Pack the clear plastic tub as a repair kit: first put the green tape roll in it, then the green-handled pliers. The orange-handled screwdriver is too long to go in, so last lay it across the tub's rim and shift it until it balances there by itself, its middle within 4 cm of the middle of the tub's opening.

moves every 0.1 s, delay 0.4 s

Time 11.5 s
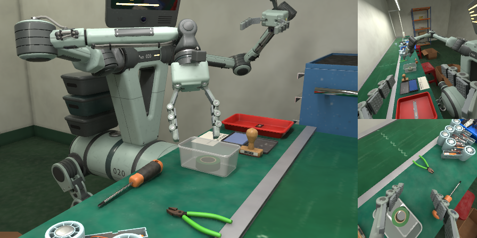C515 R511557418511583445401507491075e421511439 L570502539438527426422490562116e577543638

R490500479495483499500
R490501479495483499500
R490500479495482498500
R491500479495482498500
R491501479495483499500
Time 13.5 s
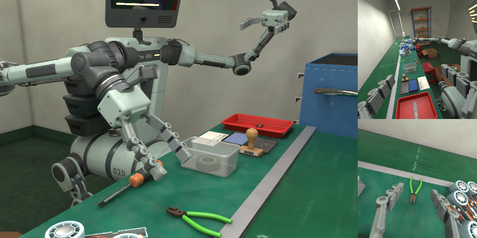C515 R499561387563568462449500414075e387533452 L570502539438527426422490562116e577543638

R504521499507500513500
R504522498506500511500
R504522498505500508500
R503519498
R502514499500500501500
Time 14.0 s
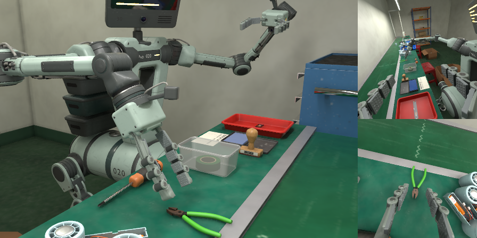C515 R501572386545585473448500415050e398525445 L570502539438527426422490562116e577543638

R501507500
R501501500500500500500
hold
hold
R500501500500500500490
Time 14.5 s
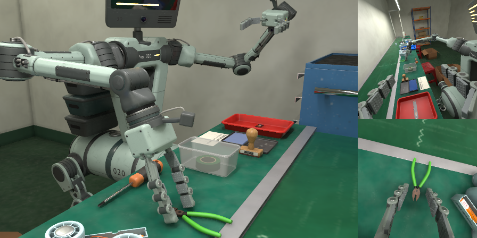C515 R503581385536591478448500414050e407521442 L570502539438527426422491562116e577543638

R500501500500500500490
R500501500500500500490
hold
R500502499500500500462
R500502499
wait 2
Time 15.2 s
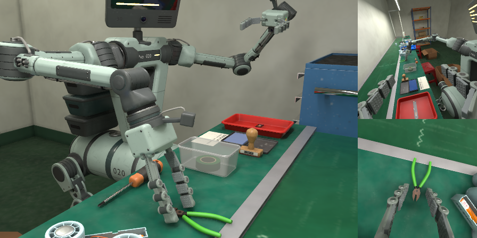C515 R503581385536591478448500414046e407521441 L570502539438527426422490562116e577543638

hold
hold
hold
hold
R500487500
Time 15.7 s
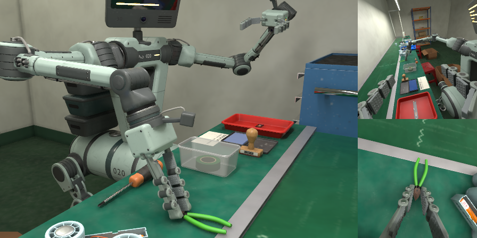C515 R503581385536591478448500414018e407521441 L570502539438527426422491562116e577543638

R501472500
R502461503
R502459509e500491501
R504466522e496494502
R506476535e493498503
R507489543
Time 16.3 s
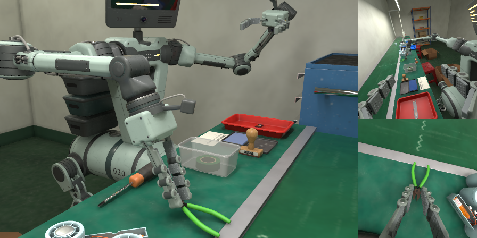C515 R503573385536591478448500414021e407521442 L570502539438527426422490562116e577543638

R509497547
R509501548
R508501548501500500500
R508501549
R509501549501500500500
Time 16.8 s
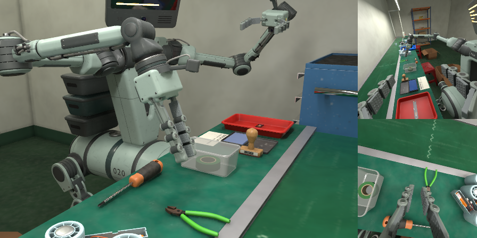C515 R506559402536591477448499415021e405519443 L570502539438527426422490562116e577543638

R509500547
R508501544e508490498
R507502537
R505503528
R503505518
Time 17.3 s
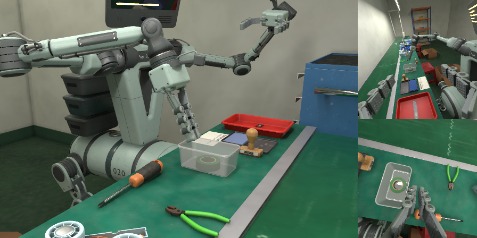C515 R510560429536590477448499415006e404519443 L570502539438527426422490562116e577543638

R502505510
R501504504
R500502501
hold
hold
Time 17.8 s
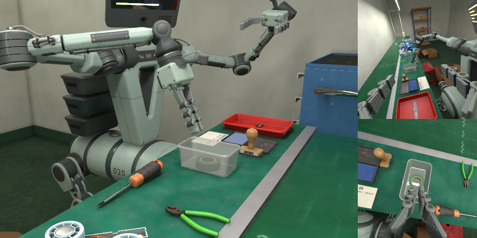C515 R513561445536591478448500415006e408515442 L570502539438527426422490562116e577543638

R497496486499500498540
R493492471497500495540
R490491461496501493540
R489491455495501492540
R488493452495500492540
R488495451494500492533
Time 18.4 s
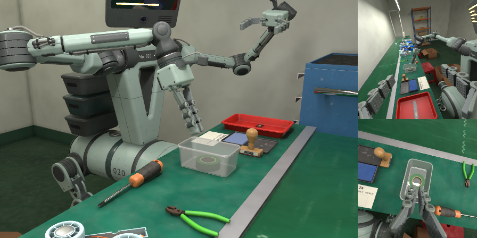C515 R513561443537590477448500415006e407516442 L570502539438527426422490562116e577543638

R488498451494501492500
R488501452494501492500
R489503453494500492500e488514509
R490505456495500492500e491514507
R491506464496501493500
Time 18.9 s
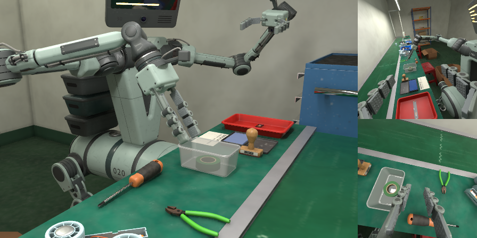C515 R507557418550581470448500415044e394527447 L570502539438527426422490562116e577543638

R493506472496501495500
R496504481497500497500
R497503488498500498500
hold
R500500499
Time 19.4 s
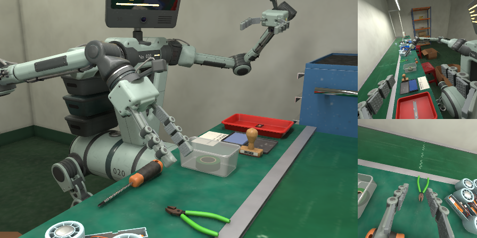C515 R501559394560570463447501415050e388534451 L570502539438527426422490562116e577543638

hold
hold
R501508499503500504500
R502515499506500509500
R503519499507501512500
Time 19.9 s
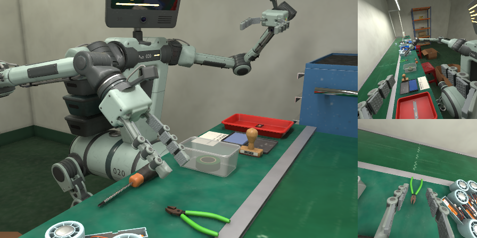C515 R499560388563567461447500415050e387534452 L570502539438527426422490562116e577543638

R503520499508501513500
R503521499508500513500
R503521499508500512500
R502522499507500510500
R503521498505500508500
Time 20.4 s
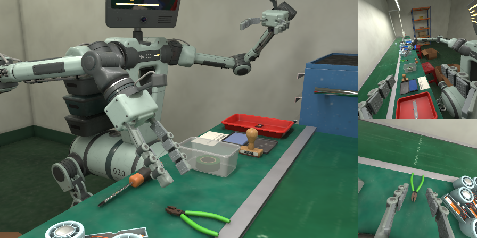C515 R500566387554576465447500415050e392529448 L570502539438527426422490562116e577543638

R503518498502500505500
R502514499
R501508500
hold
hold
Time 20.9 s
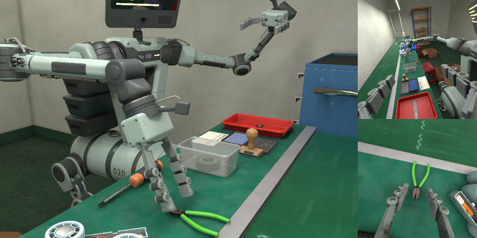C515 R502578387537590477447500415050e405521442 L570502539438527426422490562116e577543638

R499501500
hold
R499501500
hold
hold
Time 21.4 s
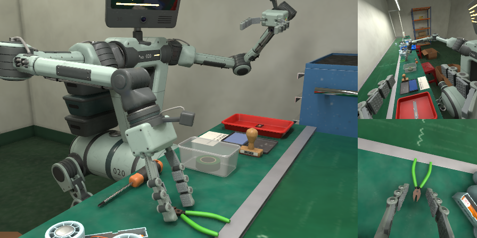C515 R502581386535591477447500415050e406521442 L570502539438527426422491562116e577543638

R499501500500500500460
R499501500500500500460
R499501500500500500460
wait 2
R499501500500500501490
R500502499500500501472
hold
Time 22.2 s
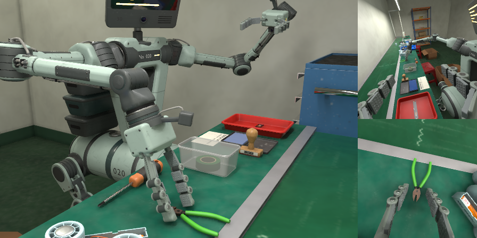C515 R502581386536590477446500416049e406522442 L570502539438527426422490562116e577543638

hold
hold
R500502500
R499502499500500500500
hold
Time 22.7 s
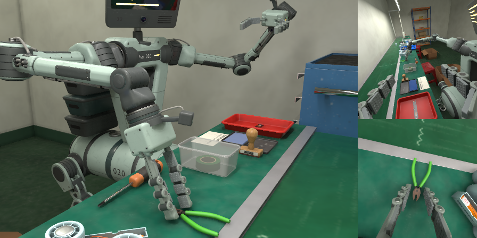C515 R502581386535591477446500416037e406521442 L570502539438527426422491562116e577543638

hold
hold
hold
R500495500
R500488500
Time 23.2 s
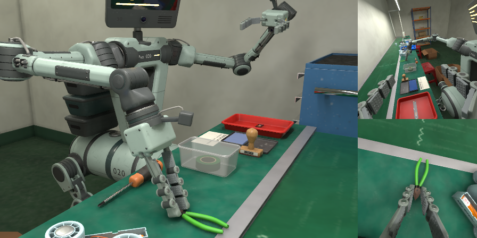C515 R502581387536591478447500415018e406521442 L570502539438527426422490562116e577543638

R501482500
R501481500
R500484500
R500488500
R501493500
hold
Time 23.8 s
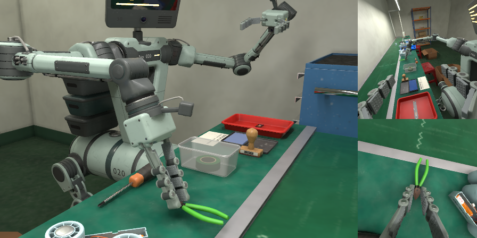C515 R502576387535591478446500416018e406521442 L570502539438527426422490562116e577543638

hold
hold
R500486502
R501474507
R504472521
R507478534
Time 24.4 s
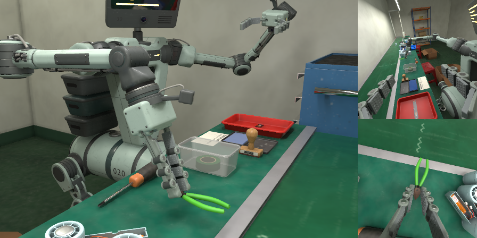C515 R502571387535591478446500416018e406520442 L570502539438527426422490562116e577543638

R508488542
R509496547
R510500548501499500500
R510501548
R509501548e502496500
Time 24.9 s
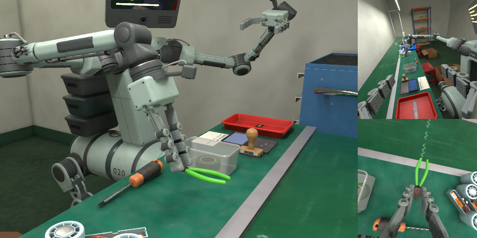C515 R504561395535591477446500416018e405520443 L570502539438527426422490562116e577543638

R509501549e504494499
R509500547e506493498
R508501543501499500500e507491498
R507502536e508491498
R506502528e508496497
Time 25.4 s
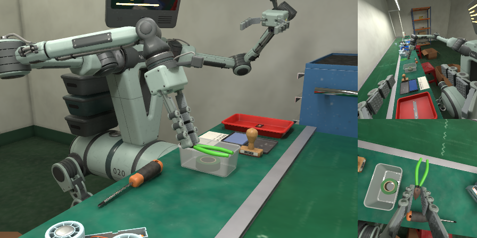C515 R509560422536591477447500415018e403520443 L570502539438527426422490562116e577543638

R503504518e505499498
R502506509e503497500
R501504504e500500500
Re500501500
hold
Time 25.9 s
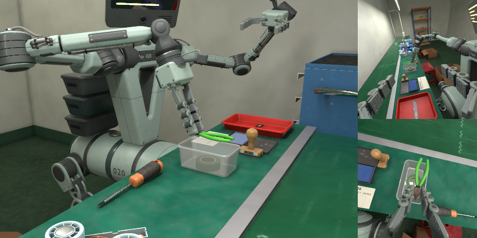C515 R513560443536591478447500415018e408516442 L570502539438527426422490562116e577543638

hold
R501513499500499500500
R501525499500498500500
R500528500500497500500
R500523500
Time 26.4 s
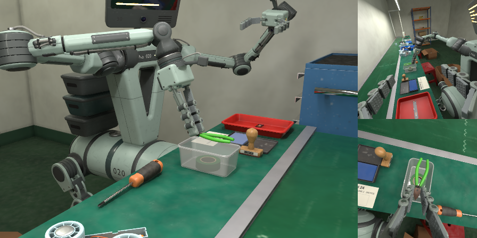C515 R513562446536591478448500415018e408516442 L570502539438527426422490562116e577543638

R500517500
R500512500
R500506500
hold
hold
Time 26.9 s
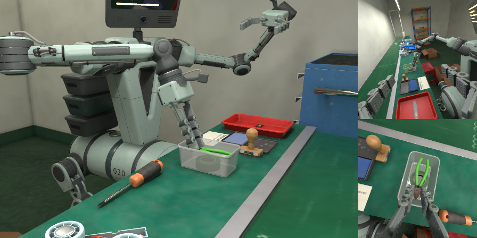C515 R513573446536591480450500413018e408518441 L570502539438527426422490562116e577543638

R499500500500500500516
hold
hold
hold
hold
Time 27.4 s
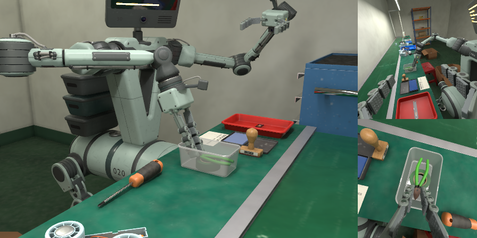C515 R513576446536591479450500413018e408519441 L570502539438527426422490562116e577543638

hold
hold
hold
hold
hold
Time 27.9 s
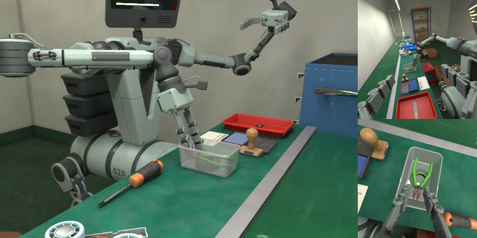C515 R513576446536591479450500413034e407519442 L570502539438527426422490562116e577543638

R501486500
R500471500
R498465499498504499500
R496468497497508499500
R495477495496512499500e503490500
R493486495495514499500
R492492495494515499500
R492495494494516499500
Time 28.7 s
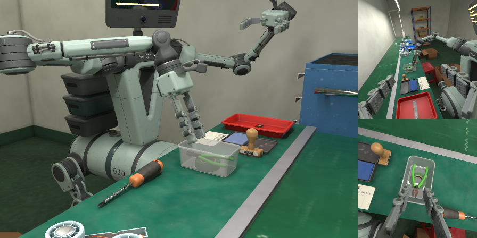C515 R513564445536590476447499415034e407518442 L570502539438527426422490562116e577543638

R492497494494516499500
R491497494494516499500
R491499495494516499500
R491500495494517499500
R491500494494517499500e513490498
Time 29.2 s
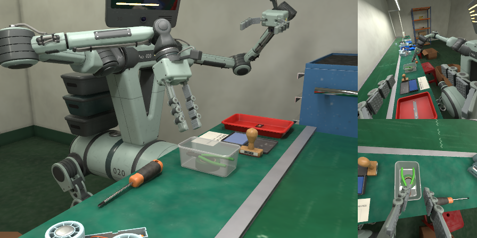C515 R508558442529586458425493434034e410514441 L570502539438527426422490562116e577543638

R491500495494516499500e514489499
R491500495494517499500e515490498
R491500495494517499500e517491498
R491501494494517499500
R490501495494517499500
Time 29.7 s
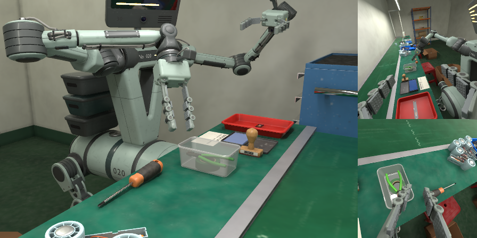C515 R503557439515580441408490462034e416510440 L570502539438527426422490562116e577543638

R491500495494516499500
R491501495494516499500
R491501494494517499500
R491501495494517499500e516493500
R491502495494517498500e516486503
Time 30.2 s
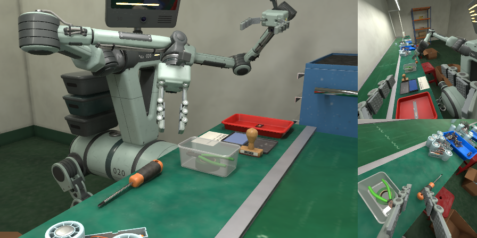C515 R498557436496572431401489495034e424506440 L570502539438527426422490562116e577543638

R491502495494517498500e516481505
R490502495494516499500e516481506
R491502495494515499500e515484506
R493503495495513499500e513489505
R495504496497511499500e511494503
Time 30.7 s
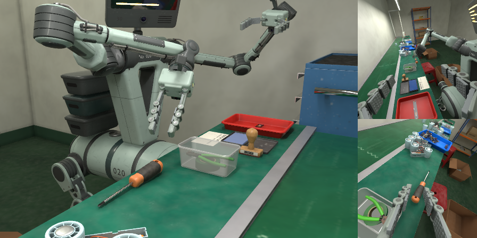C515 R493558433475564427404494528034e433502440 L570502539438527426422490562116e577543638

R496504498498507499500e508497502
R497504498498504500500
hold
hold
hold
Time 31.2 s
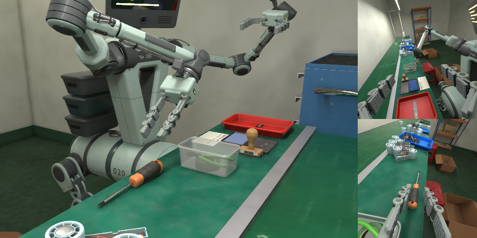C515 R489560431458558430414499551034e441495442 L570502539438527426422490562116e577543638

R498512497504500498534
R495524492507500495500
R493530489508500494500
R494531490508500495500
R495527491506499496500
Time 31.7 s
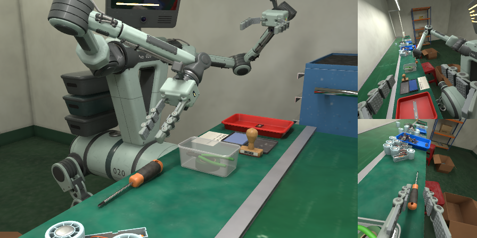C515 R488561430456558431415500553034e442494443 L570502539438527426422490562116e577543638

R495522493504499498500
R497515495e493512497
R498510497e495511497
R499505498500500499500
hold
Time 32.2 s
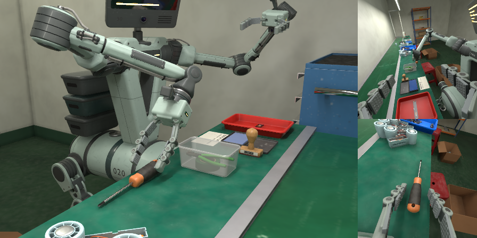C515 R485577425462570440415500553067e433503439 L570502539438527426422490562116e577543638

R500500500
hold
R500500500500500500460
R500500500500500500460
R500500500500500500460
hold
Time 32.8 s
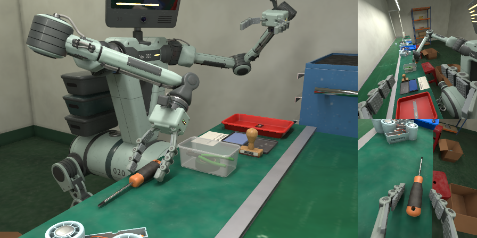C515 R484581423462571440415500553068e431507438 L570502539438527426422490562116e577543638

hold
R500500500500500500460
R500500500500500500466
hold
hold
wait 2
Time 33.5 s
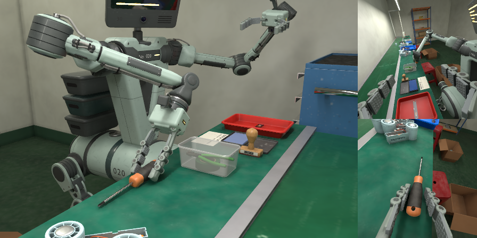C515 R484581423462571440415500553034e431507438 L570502539438527426422490562116e577543638

hold
R500485500500499500500
R500469500500497500500
R502459501500494500500
R504459503500492501500
R507469505500488501500e490491504
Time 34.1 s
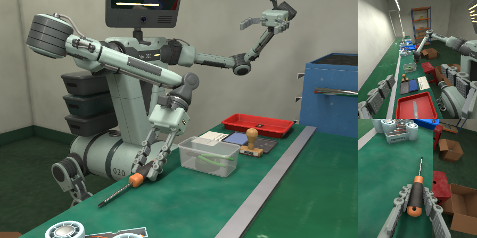C515 R484580423462571440415500553032e431507438 L570502539438527426422490562116e577543638

R509480507500484501500e489495503
R510488508499483500500e489500502
R510492508500483500500e489501502
R511494508500483500500
R511496509500483500500
